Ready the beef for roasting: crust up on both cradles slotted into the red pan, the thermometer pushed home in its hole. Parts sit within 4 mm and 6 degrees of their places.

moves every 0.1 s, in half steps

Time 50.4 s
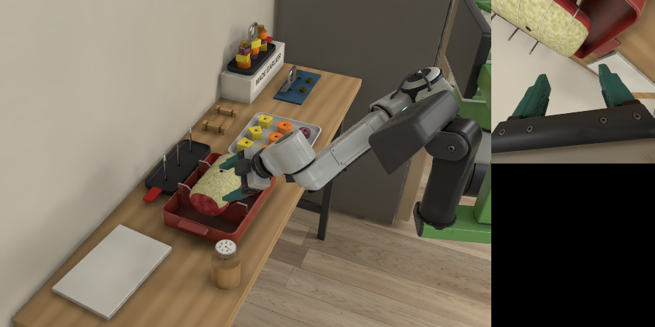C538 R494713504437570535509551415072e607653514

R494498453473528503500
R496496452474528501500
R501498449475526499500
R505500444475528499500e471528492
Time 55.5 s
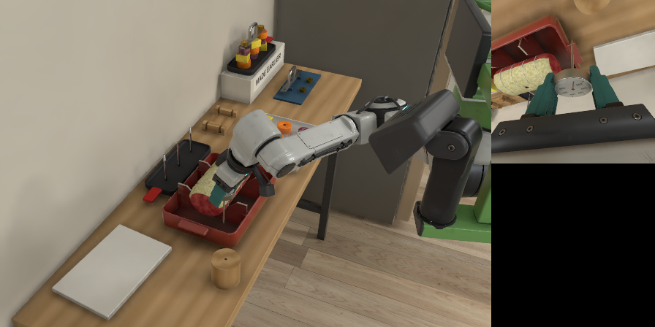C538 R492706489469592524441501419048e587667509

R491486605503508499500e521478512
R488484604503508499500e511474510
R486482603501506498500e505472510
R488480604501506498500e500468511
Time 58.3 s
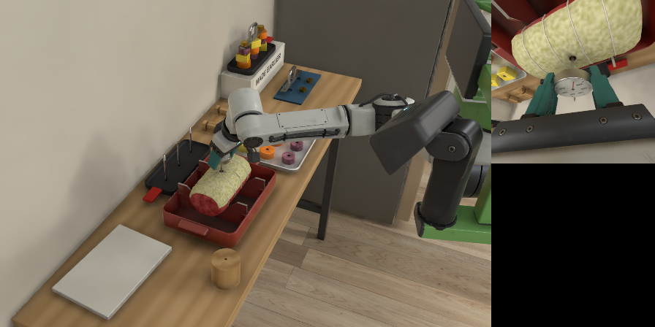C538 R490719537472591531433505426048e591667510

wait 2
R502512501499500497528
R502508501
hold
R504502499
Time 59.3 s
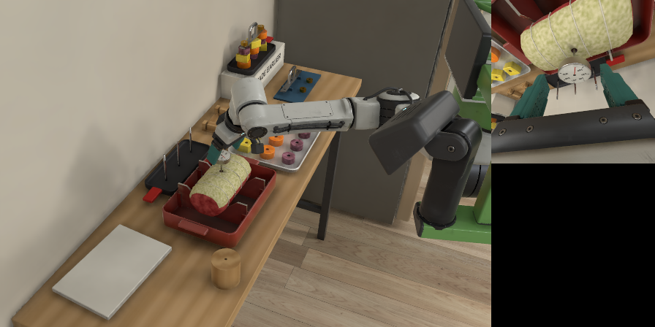C538 R492710535473591531433505426076e593662512

R513406488e507450515
R510410491e506454513
R506442496
R503478499
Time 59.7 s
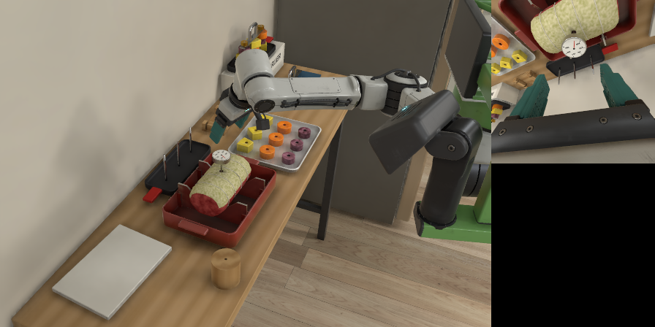C538 R494693533473591531433505426076e595653514

hold
hold
hold
hold
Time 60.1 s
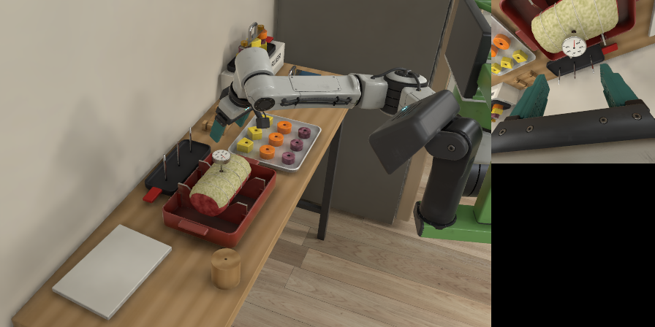C538 R494692533473591531433505426076e595653514

hold
hold
hold
hold
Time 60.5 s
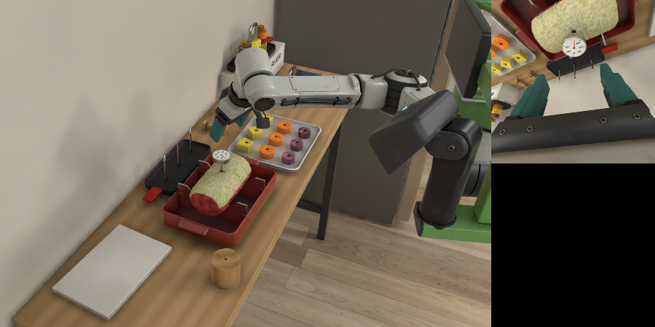C538 R494692533473591531433505426076e595653514

done
